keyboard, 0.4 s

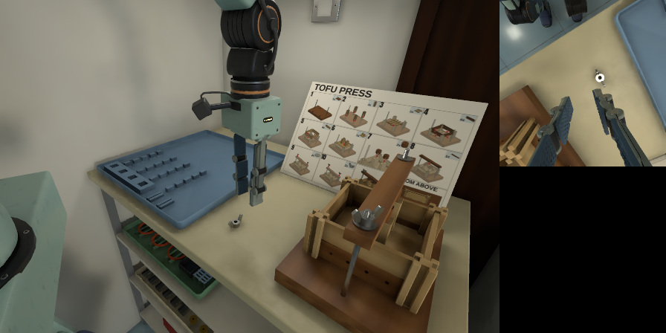R 3 264 412, 1 100 0, -59 0 81, 36. Base. Camera 382, 1 46 89, 100 -2 0

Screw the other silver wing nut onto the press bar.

> a23 f52 w27 q11
